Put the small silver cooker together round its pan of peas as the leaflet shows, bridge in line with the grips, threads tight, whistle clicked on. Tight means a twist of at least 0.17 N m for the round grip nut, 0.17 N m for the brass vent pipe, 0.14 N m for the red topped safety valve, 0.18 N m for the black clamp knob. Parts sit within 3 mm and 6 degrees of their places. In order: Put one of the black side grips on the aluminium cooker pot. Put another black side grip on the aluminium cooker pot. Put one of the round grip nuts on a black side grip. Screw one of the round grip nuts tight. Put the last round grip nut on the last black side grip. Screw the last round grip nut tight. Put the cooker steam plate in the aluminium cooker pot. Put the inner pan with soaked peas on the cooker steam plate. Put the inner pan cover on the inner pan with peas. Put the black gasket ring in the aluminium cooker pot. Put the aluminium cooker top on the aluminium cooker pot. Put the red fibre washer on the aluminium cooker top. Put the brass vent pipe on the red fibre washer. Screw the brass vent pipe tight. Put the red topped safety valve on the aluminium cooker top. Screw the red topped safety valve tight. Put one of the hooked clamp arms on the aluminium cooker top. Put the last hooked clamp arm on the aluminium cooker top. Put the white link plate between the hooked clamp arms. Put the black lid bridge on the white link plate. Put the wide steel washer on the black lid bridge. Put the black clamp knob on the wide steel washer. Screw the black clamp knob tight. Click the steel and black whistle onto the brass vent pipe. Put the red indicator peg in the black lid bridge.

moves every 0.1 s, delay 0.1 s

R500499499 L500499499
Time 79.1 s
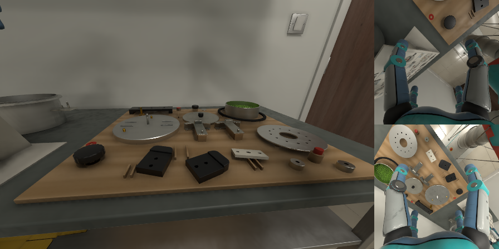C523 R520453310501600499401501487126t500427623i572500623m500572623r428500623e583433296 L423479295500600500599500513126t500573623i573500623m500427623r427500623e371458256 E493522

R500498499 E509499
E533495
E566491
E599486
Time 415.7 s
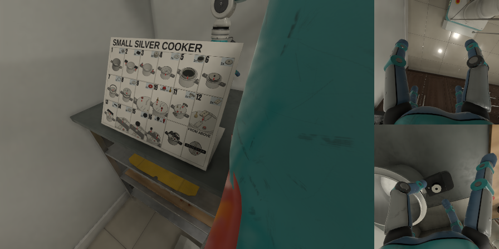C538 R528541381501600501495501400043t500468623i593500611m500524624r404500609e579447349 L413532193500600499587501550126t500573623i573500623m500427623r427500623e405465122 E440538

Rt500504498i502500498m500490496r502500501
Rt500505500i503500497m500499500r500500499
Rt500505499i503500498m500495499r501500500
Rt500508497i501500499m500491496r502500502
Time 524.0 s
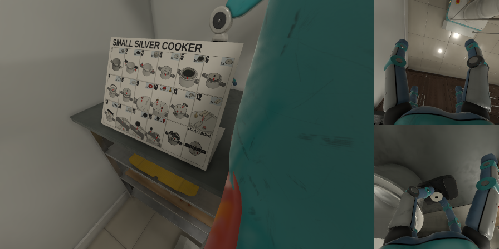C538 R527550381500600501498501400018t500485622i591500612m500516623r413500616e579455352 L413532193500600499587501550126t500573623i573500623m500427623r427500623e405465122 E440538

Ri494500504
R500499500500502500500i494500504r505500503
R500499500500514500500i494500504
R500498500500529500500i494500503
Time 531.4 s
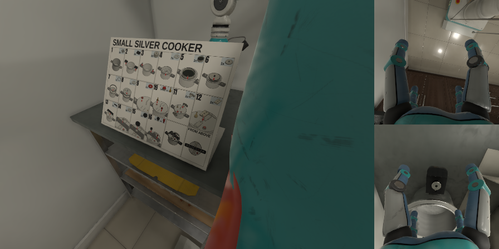C538 R527539381501600499410500457126t500428624i573500623m500571623r427500622e578445349 L413532193500600499587501550126t500573623i573500623m500427623r427500623e405465122 E440538

Rt500504500i496500500m500496500r505500501
Rt500513500i488500500m500488500r513500501
Ri488500500r513500500
Rt500510499i489500499m500490499r511500499
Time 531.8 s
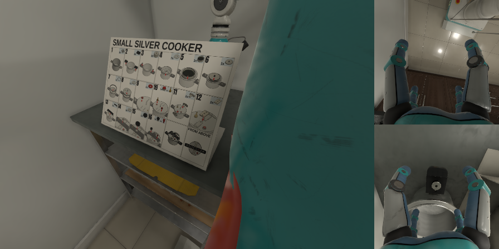C538 R527539381501600499410500457113t500437624i563500624m500563624r438500624e578445349 L413532193500600499587501550126t500573623i573500623m500427623r427500623e405465122 E440538

Rt500506499i489500499m500490499r510500499
Rt500505500i489500500m500489500r511500500
Rt500505500i488500500m500488500r512500500
Rt500506500i487500500m500487500r513500500
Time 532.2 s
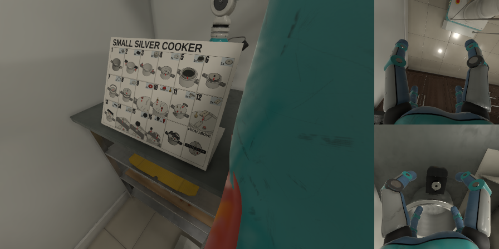C538 R527539381501600499410500457096t500444623i552500623m500553623r448500623e578445349 L413532193500600499587501550126t500573623i573500623m500427623r427500623e405465122 E440538

Rt500507500i488500500m500488500r512500500
Rt500508500i488500500m500488500r512500500
Rt500509500i488500500m500488500r512500500
Rt500509500i488500500m500488500r512500500
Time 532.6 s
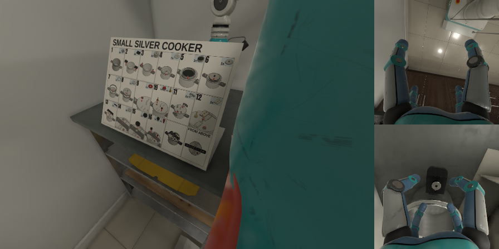C538 R527539381501600499410500457074t500452623i538500623m500539623r462500623e578445349 L413532193500600499587501550126t500573623i573500623m500427623r427500623e405465122 E440538

Rt500511500i488500500m500488500r512500500
Rt500512500i488500500m500488500r512500500
Rt500512500i495500500m500495500r505500500
Rt500512500i495500500m500495500r505500500
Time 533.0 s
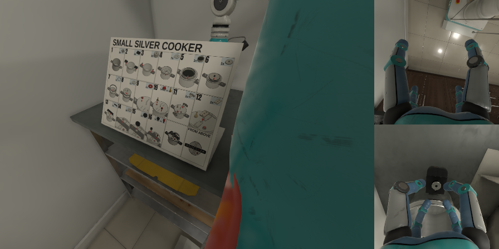C538 R527539381501600499410500457045t500467623i524500623m500525623r476500623e578445349 L413532193500600499587501550126t500573623i573500623m500427623r427500623e405465122 E440538

Rt500510500i499500500m500498500r501500500
Rt500503499i492500498m500492498r508500498
Rt500502500i498500500m500498500r502500500
Rt500503499i497500499m500497499r504500499
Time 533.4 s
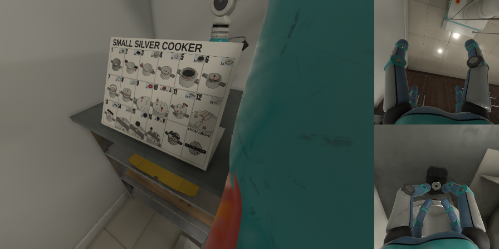C538 R527539381501600499410500457033t500475623i521500623m500521623r480500623e578445349 L413532193500600499587501550126t500573623i573500623m500427623r427500623e405465122 E440538

Rt500508498i493500497m500493497r507500497
Rt500501500i501500500m500501500r499500500
Rt500502499i496500498m500495498r504500498
Rt500499501i505500502m500504502r495500502
Rt500500501
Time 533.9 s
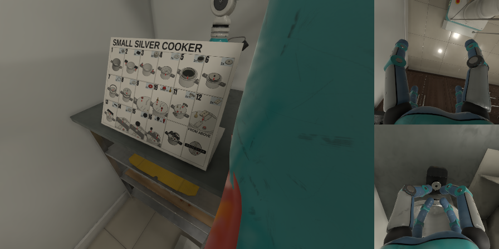C538 R527539381501600499410500457025t500479622i517500621m500517621r483500621e578445349 L413532193500600499587501550126t500573623i573500623m500427623r427500623e405465122 E440538

Ri504500502
hold
hold
R501501500
R501503500
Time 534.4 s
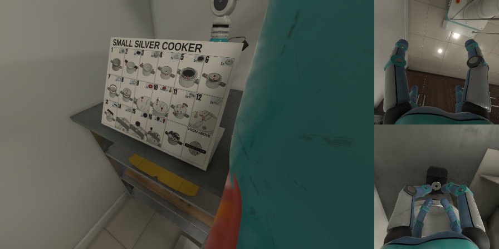C538 R527539381501600499410500457029t500479623i521500623m500521623r479500623e578445349 L413532193500600499587501550126t500573623i573500623m500427623r427500623e405465122 E440538

R501506500500501500500
R500507500
R500508500
R501508500
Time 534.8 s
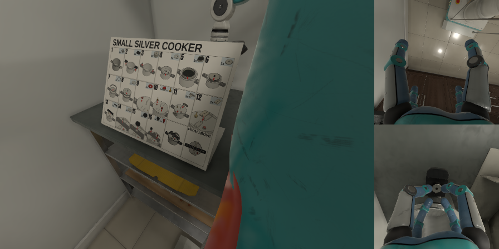C538 R527543381501600499409500458029t500479623i521500623m500521623r479500623e578448350 L413532193500600499587501550126t500573623i573500623m500427623r427500623e405465122 E440538

R501508499500501500500
R501508499
R502507500
R502504500
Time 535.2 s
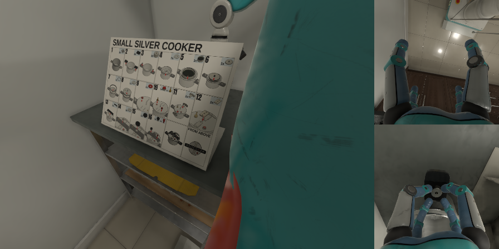C538 R527547381501600499409500459029t500479623i521500623m500521623r479500623e579451351 L413532193500600499587501550126t500573623i573500623m500427623r427500623e405465122 E440538

R501501500
hold
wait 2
R501499499
R500500499
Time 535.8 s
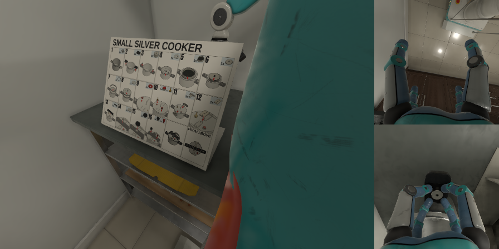C538 R528548381501600499409500459029t500479623i521500623m500521623r479500623e579453351 L413532193500600499587501550126t500573623i573500623m500427623r427500623e405465122 E440538

R500501499
R499502500
R500502500
R500501500
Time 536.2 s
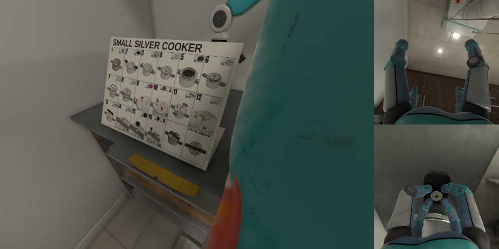C538 R527550381501600499409500459029t500479623i521500623m500521623r479500623e579454351 L413532193500600499587501550126t500573623i573500623m500427623r427500623e405465122 E440538

hold
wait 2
Rt500504499i494500498m500495498r506500498
Rt500508497i489500495m500489495r511500495
Rt500511495i483500492m500483492r517500492
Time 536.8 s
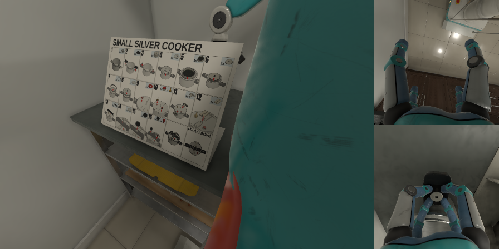C538 R527550381501600499409501459025t500481623i519500622m500519622r481500622e579454351 L413532193500600499587501550126t500573623i573500623m500427623r427500623e405465122 E440538

Ri487500494m500486494r514500494
R501499499t500503499i494500498m500493498r507500498
Rt500503499i493500497m500492497r508500497
hold
R501500499t500503499i494500498m500493497r507500497
Rt500502499i496500498m500495497r506500497
Rt500501499i497500499m500496498r505500498
Ri498500499m500497499r504500498
Rt500501500m500496499
Rt500504498i492500496m500491496r510500495
Rt500512494i482500490m500481489r520500489
Rt500519488i472500481m500471480r530500480
Rr530500479
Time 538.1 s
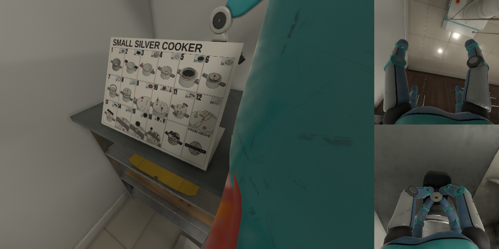C538 R527550381501600499409500459019t500484621i515500621m500516621r483500621e579455352 L413532193500600499587501550126t500573623i573500623m500427623r427500623e405465122 E440538

Rt500518489
hold
hold
hold
R501498499501502500500
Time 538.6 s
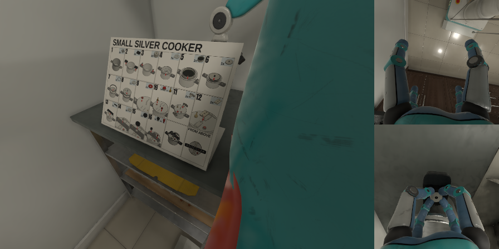C538 R527550381501600499409500459017t500485621i514500620m500516621r484500621e579455352 L413532193500600499587501550126t500573623i573500623m500427623r427500623e405465122 E440538

R501498499501504500500
R501499499500504500500
R501499500499504500500
R501499499500504500500
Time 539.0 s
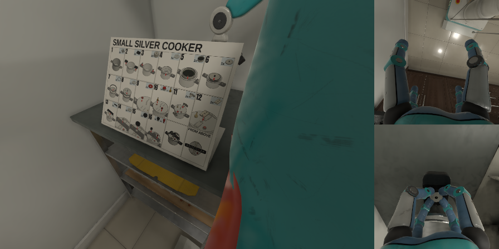C538 R527550381501600500407501464017t500485621i514500620m500515621r484500621e579454351 L413532192500600499587501550126t500573623i573500623m500427623r427500623e405465122 E440538

R501498499500505500500
R501498499500505500500
R501499499500505500500
R501498499500505500500
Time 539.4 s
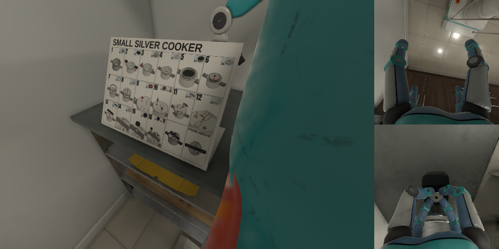C538 R527550381501600500404501470017t500485621i514500620m500515621r484500621e579454351 L413532192500600499587501550126t500573623i573500623m500427623r427500623e405465122 E440538

R501498500500505500500
hold
R501498500500502500500
R501498500500502500500
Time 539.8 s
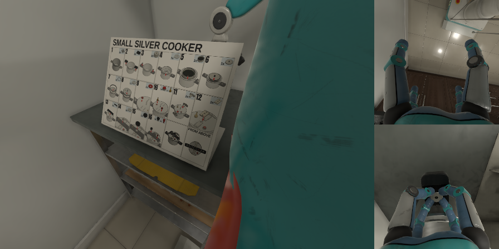C538 R527550381501600500403501475017t500485621i514500620m500515621r485500621e579454351 L413532193500600499587501550126t500573623i573500623m500427623r427500623e405465122 E440538

R501498500500503500500
hold
R501499500500502500500
R501499500500502500500
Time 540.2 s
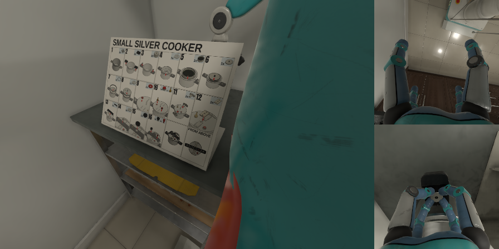C538 R527550381501600500403501478017t500486621i514500620m500515621r485500621e579454351 L413532193500600499587501550126t500573623i573500623m500427623r427500623e405465122 E440538

R501499500500502500500
R501499499500502500500t500517490m499472481
R501499499500502500500
R501499499500502500500
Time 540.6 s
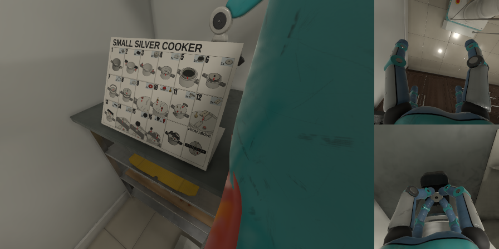C538 R527550381501600500402501480017t500485621i514500620m500515621r485500621e579454352 L413532193500600499587501550126t500573623i573500623m500427623r427500623e405465122 E440538

R501499499500503500500
R501499499500504500500
R501499500500504500500m499473481
R501499500500499500500m499473481
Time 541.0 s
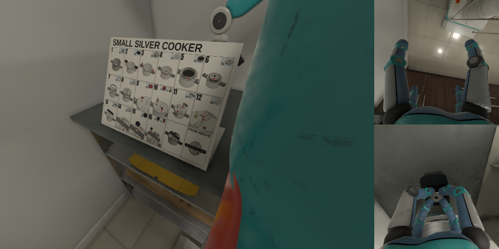C538 R527550381501600500401501484017t500485621i514500620m500515621r485500621e579454351 L413532193500600499587501550126t500573623i573500623m500427623r427500623e405465122 E440538

Rm499473481
Rm499472481
Rm499472481
Rm499472481
Rm499472481
Rm499472481
Rm499472481
Rm499472481
Rm498472481
Rm498472481
Rm498472481
Rm498472481
Rm498472481
Rm498472481
Rm498472481
Rm498472481
Ri474501482m498472481
Ri474501482m498472480
Ri474501482m498472480
Ri474501482m498472480
R501499499500502500500i474501482m498472481
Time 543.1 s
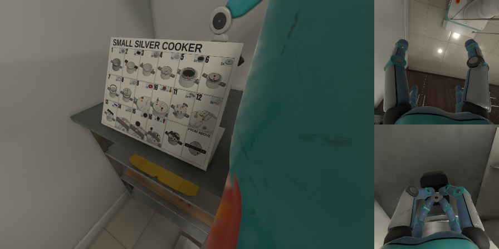C538 R527550381501600500402501482017t500485621i514500620m500515621r485500621e579454352 L413532193500600499587501550126t500573623i573500623m500427623r427500623e405465122 E440538

R501499499500503500500i474501482m498472480
R501499500500503500500i474501482m498472480r529501479
R501499500500503500500i474501482m498472480r529501479
Ri474501482m498472480r529501479
